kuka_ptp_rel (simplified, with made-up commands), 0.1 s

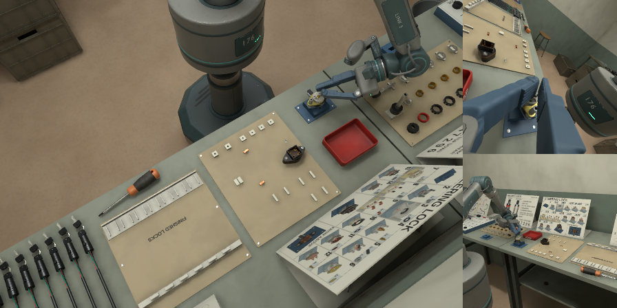R joints -8 61 80 -39 99 -40, 520 -87 87, -60 -72 -36, -80 55 24, 4. Torso joints 165. Camera 792 -682 964, -33 28 -90, 72 69 -5

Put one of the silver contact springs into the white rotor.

PTP_REL {A1 -0.08, A2 0.24, A3 0.15, A4 0.11, A5 -0.27, A6 0.29}
GRIP(4.4)
